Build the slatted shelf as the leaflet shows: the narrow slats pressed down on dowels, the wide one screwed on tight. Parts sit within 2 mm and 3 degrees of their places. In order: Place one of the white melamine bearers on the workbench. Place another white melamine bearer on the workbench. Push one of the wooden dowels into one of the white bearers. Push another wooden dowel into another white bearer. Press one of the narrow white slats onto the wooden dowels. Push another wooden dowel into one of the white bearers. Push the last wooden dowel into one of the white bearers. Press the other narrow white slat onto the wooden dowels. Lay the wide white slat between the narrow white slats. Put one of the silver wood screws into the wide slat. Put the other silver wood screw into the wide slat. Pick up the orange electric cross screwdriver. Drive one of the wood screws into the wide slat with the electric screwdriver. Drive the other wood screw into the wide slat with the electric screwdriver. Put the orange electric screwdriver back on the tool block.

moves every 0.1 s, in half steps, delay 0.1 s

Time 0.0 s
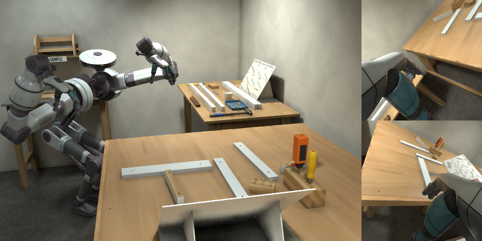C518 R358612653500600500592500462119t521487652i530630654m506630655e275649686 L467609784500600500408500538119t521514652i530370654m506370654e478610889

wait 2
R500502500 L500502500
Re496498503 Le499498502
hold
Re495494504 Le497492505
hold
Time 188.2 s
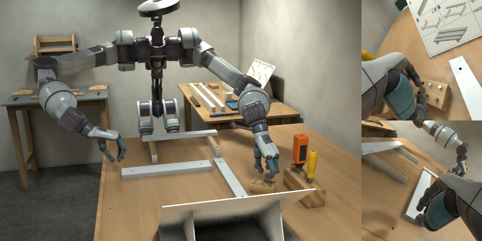C518 R423652596519598503597480515008t522544654i530573655m506572654e332568675 L577657554500600499460500592009t524463633i526422635m508445593e584602693

L500502500
L499512502
L499524502
L497530501
L498524499
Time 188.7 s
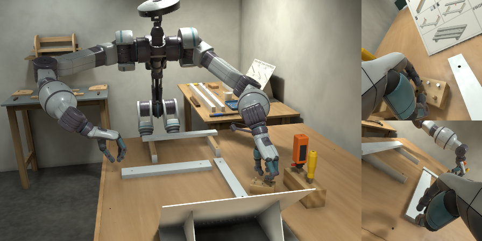C518 R423652596519598503597480515008t522544654i530573655m506572654e332568675 L576661554500600500460500592008t524462633i526421635m508445593e583604693

L501518498
L501512498
L500506500
hold
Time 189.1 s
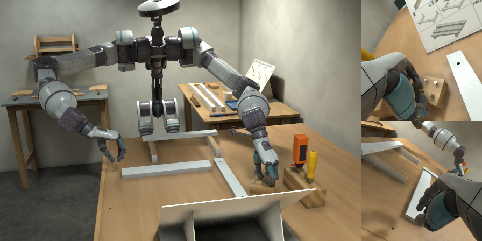C518 R423652596519598503597480515008t522544654i530573655m506572654e332568675 L576664554500600500460500592008t524462633i526421635m508445593e582605693

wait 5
Lt500497500i500503500
Lt500496500i500505500
Lt500496500
Lt500497500i501505500
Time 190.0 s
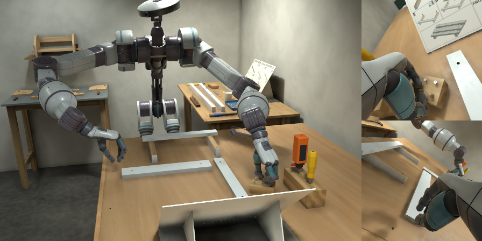C518 R423652596519598503597480515008t522544654i530573655m506572654e332568675 L576664554500600499460500592004t524459633i527425635m508445593e582605693

Lt500497500i501505500
Li501505500
Lt500497500i500505500
Lt500496500i500505500
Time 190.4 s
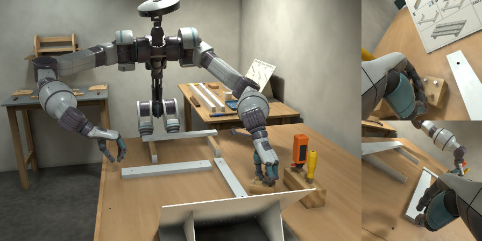C518 R423652596519598503597480515008t522544654i530573655m506572654e332568675 L576664554500600499460500592000t524457633i528430635m508445593e582605693

Lt500500499i500501499
Lt501498498i501502498m500500498
Lt501496497i501504497m500501496
hold
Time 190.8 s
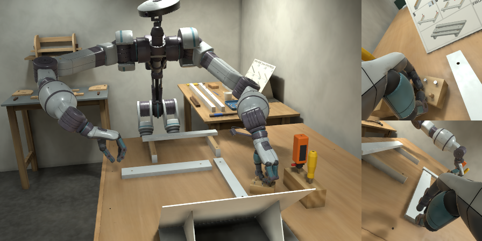C518 R423652596519598503597480515008t522544654i530573655m506572654e332568675 L576664554500600499460500592000t524456633i528432635m508445592e582605693

Lt500495498i500505498m500500496
L500498500m500500496
L500496500i501504498m500500496
L500492500t501495498m500500496
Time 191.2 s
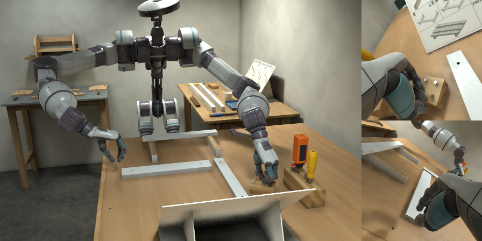C518 R423652596519598503597480515008t522544654i530573655m506572654e332568675 L576664554500600500460500592000t524455632i528432635m508446587e582605693

L500488500m500500496
L502484501
L504484502m500500496
L504482502
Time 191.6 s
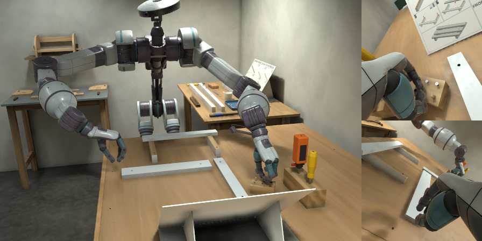C518 R423652596519598503597480515008t522544654i530573655m506572654e332568675 L576661554500600499460500592000t524455632i528432635m509446582e583604693

L502482501
L498476499m500499498
L496470500
L494458503
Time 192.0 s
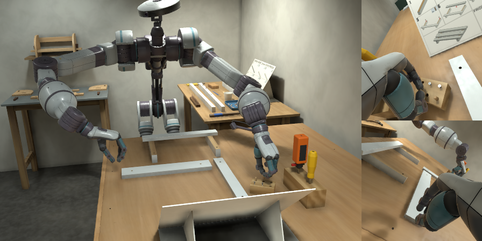C518 R423652596519598503597480515008t522544654i530573655m506572654e332568675 L576657554500600499460500592000t524455632i528432635m509445579e584603693

L493450505e514478499
L483446511
L470446523
L457456538502500501500
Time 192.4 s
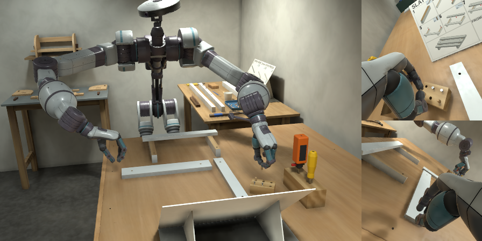C518 R423652596519598503597480515008t522544654i530573655m506572654e331568675 L574647556500600499460501592000t524455632i528432635m509445578e587600694

L449472554
L437486564503504499500
L431492570503510499500e531512535
L424494566502520501500
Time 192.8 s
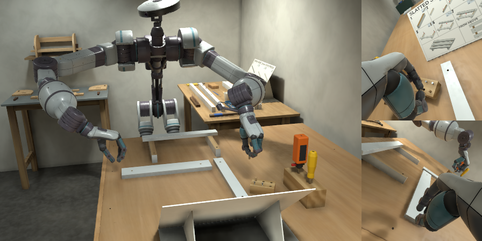C518 R423652596520598503597480515008t522544654i530573655m506572654e331568675 L562641568501600499461501592000t524455632i528432635m509445578e592601699

L423496556502528501500
L423498547504534502500
L426502545504536502500
L427504543502536501500e512502515
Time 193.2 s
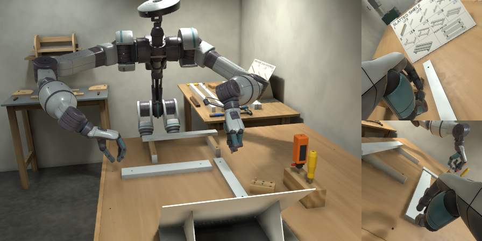C518 R423652596519598503597480515008t522544654i530573655m506572654e331568675 L547640579501600499481501598000t524455632i528432635m509445578e597604705

L426506542501536503500
L427506543501538503500
L428504546504538502500
L426500545502536501500
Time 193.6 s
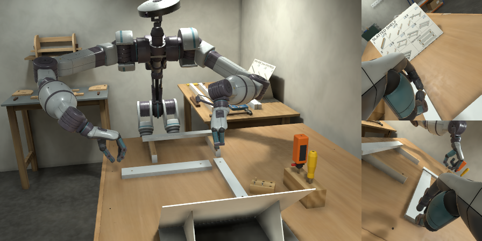C518 R423652596519598503597480515008t522544654i530573655m506572654e331568675 L532641588501600499507501600000t524455632i528432635m509445578e599605708

L423500543501536503500
L426502542501536503500
L429500539502536501500e497498496
L430500538502536501500
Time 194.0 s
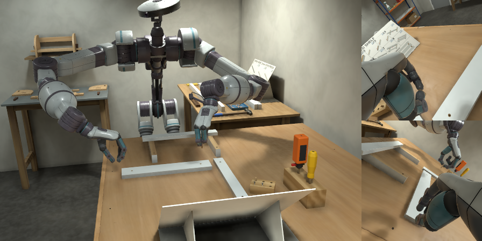C518 R423652596519598503597480515008t522544654i530573655m506572654e331568675 L517641597501600499532500595000t524455632i528432635m509445578e598606709

L428500537502538501500
L428500539501538503500
L431498540501536503500
L430500542502536501500
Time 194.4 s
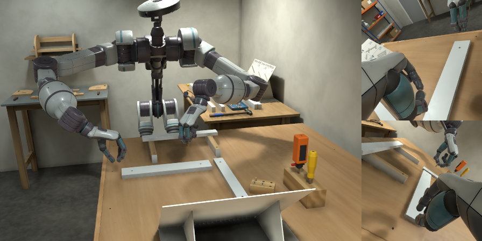C518 R423652596519598503597480515008t522544654i530573655m506572654e331568675 L502641605500600499556500583000t524455632i528432635m509445578e597606707

L427502543502536501500
L426504542502536501500
L428506539502536501500e477502479
L428504537502536501500
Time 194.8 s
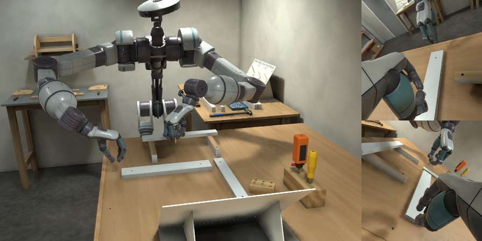C518 R423652596519598503597480515008t522544654i530573655m506572654e331568675 L487641615501600500575500566000t524455632i528432635m509445578e593608704

L432504539502536501500
L433504541501534503500
L434502540501534503500
L436508539502532501500
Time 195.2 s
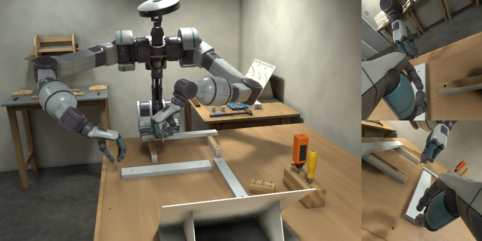C518 R423652596519598503597480515008t522544654i530573655m506572654e331568675 L473642623500600500589500545000t524455632i528432635m509445578e587609699

L441520534500528500500
L455536526500520500500
L477548513502510501500
L494550503502504501500e496518507
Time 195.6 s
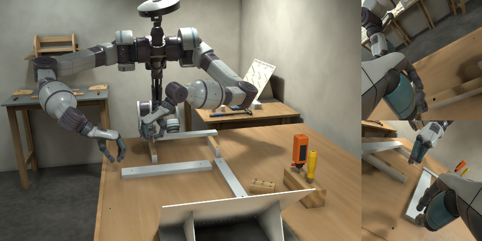C518 R423652596519598503597480515008t522544654i530573655m506572654e331568675 L462647629500600500596500528000t524455632i528432635m509445578e580612695

L502546501
L502536501
L502524501
L502514501
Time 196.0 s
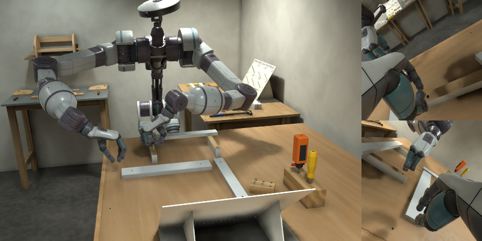C518 R423652596519598503597480515008t522544654i530573655m506572654e331568675 L462656629500600500596500527000t524455632i528432635m509445578e580615697

hold
Lt502495499i501505498m500499500
hold
hold
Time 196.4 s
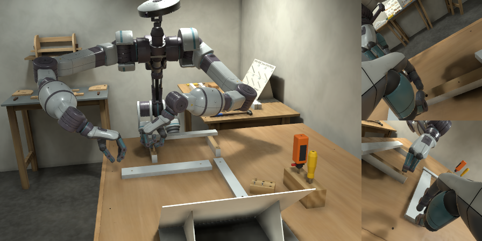C518 R423652596519598503597480515008t522544654i530573655m506572654e331568675 L462657630500600500596500528000t524455633i528432635m509444578e580616698

L500502500499500502500
hold
L500504500496500503500
L501504498495500504500
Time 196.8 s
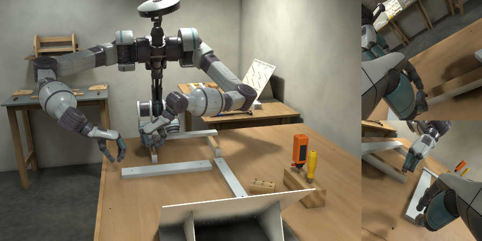C518 R423652596519598503597480515008t522544654i530573655m506572654e331568675 L462657629499600500596501528000t525455633i528432635m508444578e580617698

L501506498
L500504500498500504500
L500504500498500504500
hold
